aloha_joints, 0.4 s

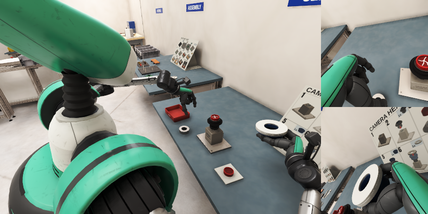R joints 21 47 -7 103 97 -37 42, 580 -205 188, 19 97 -18, 98 -20 -8, 68, tips 17 13 125, 25 89 126, 4 103 125, -12 103 122, -28 101 104. L joints 82 56 -71 118 50 -75 83, 548 147 156, 10 -27 -96, -96 -27 -2, 46, tips 15 -5 124, 15 -88 125, 6 -44 74, -10 -40 65, -22 -40 58. Torso joints 220. Base. Camera 18 -399 596, 47 73 -49, 81 -58 -8
[1.432, 0.982, -1.241, 2.054, 0.871, -1.310, 1.445, 0.48, 0.015, -0.005, 0.124, 0.015, -0.088, 0.125, 0.006, -0.044, 0.074, -0.010, -0.040, 0.065, -0.022, -0.040, 0.058, 0.358, 0.827, -0.115, 1.805, 1.688, -0.649, 0.733, 0.71, 0.017, 0.013, 0.125, 0.025, 0.089, 0.126, 0.004, 0.103, 0.125, -0.012, 0.103, 0.122, -0.028, 0.101, 0.104, 0.220, 0.000, 0.000, 0.000]

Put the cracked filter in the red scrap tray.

[1.426, 0.778, -1.188, 1.992, 0.771, -1.363, 1.743, 0.47, 0.015, -0.005, 0.124, 0.015, -0.088, 0.125, 0.006, -0.044, 0.074, -0.010, -0.040, 0.066, -0.021, -0.039, 0.059, 0.358, 0.828, -0.115, 1.805, 1.688, -0.649, 0.734, 0.55, 0.022, 0.043, 0.118, 0.023, 0.065, 0.125, 0.004, 0.103, 0.125, -0.012, 0.103, 0.122, -0.028, 0.102, 0.104, 0.220, 0.000, 0.000, 0.000]
